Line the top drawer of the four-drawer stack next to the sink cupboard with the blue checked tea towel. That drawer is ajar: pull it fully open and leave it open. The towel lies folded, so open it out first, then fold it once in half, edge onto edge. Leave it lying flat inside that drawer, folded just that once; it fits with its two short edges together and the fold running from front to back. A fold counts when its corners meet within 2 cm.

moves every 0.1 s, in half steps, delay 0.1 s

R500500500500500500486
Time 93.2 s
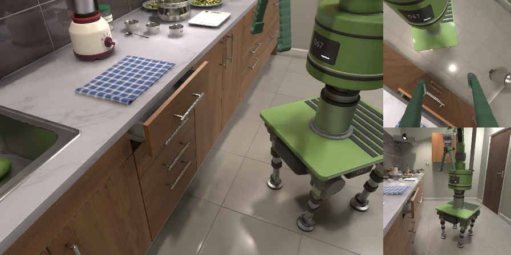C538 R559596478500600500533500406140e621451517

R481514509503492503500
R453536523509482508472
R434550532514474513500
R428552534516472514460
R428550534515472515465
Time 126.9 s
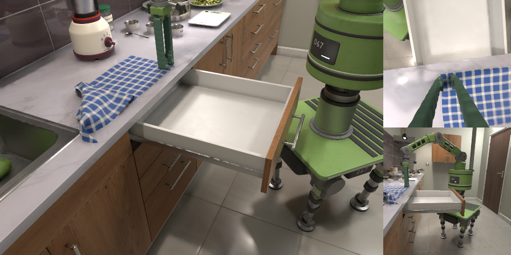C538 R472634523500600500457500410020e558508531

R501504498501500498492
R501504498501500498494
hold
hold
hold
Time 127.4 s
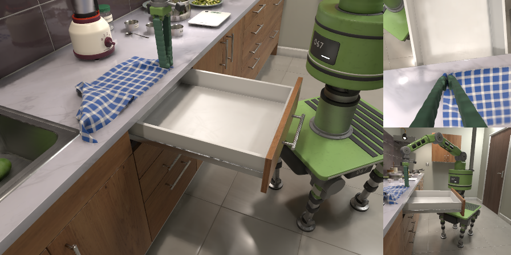C538 R472634523500600500457500410004e558509530

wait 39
R503480499
R504456495
R506438492499500502495
R506438492
R504460495
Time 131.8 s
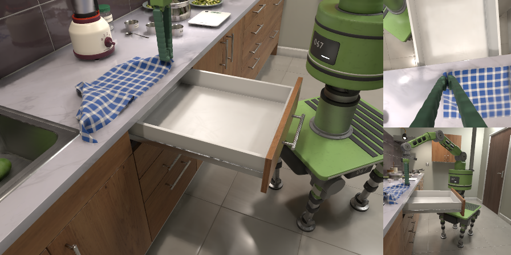C538 R473624522499600500457500410003e560503530

hold
R498500499
hold
hold
hold
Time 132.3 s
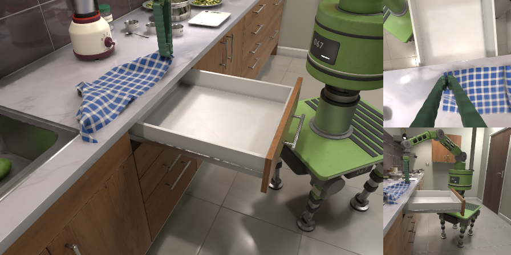C538 R473621522500600500457500410002e562501530

hold
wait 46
R496464489
R491428481
R491410476
R489420480
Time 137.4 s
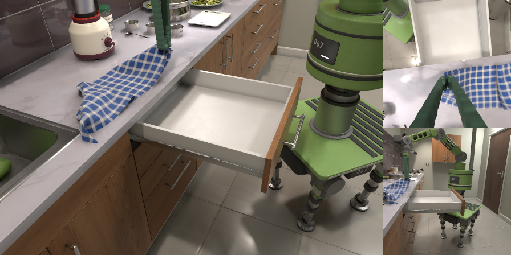C538 R472611519499600500457500410002e563498529

R492450488
hold
hold
hold
R500500500
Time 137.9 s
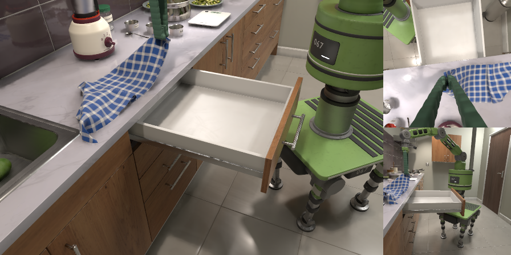C538 R471602517500600500457500410002e564496528

hold
hold
hold
hold
hold
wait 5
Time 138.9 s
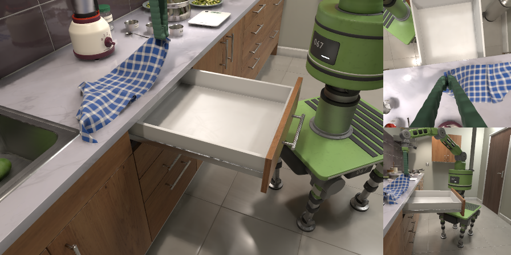C538 R471602517500600500457500410002e564496528

hold
hold
hold
hold
hold
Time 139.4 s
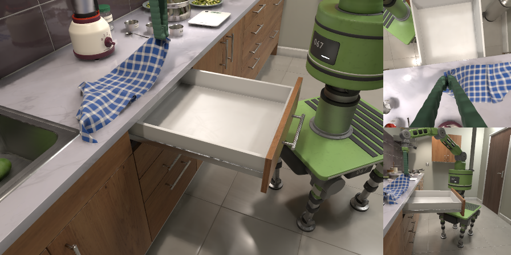C538 R471602517500600500457500410002e564496528

hold
hold
hold
hold
hold
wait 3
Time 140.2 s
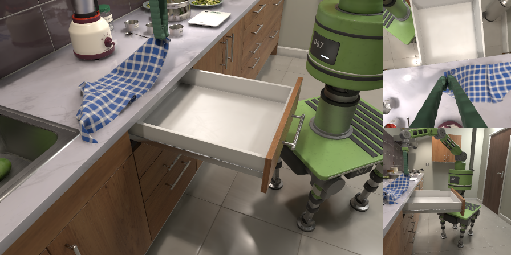C538 R471602517500600500457500410002e564496528

hold
hold
hold
hold
hold
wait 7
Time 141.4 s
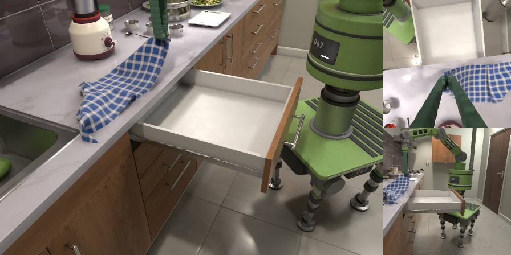C538 R471602517500600500457500410002e564496528

hold
hold
hold
hold
hold
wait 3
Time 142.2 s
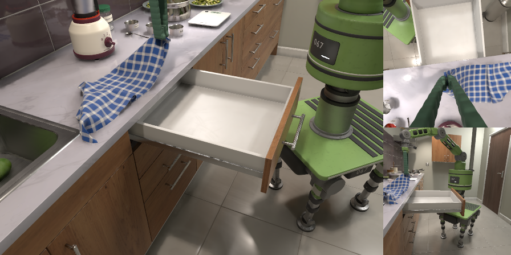C538 R471602517500600500457500410002e564496528

hold
hold
hold
R504538515
R508574527
R509590534
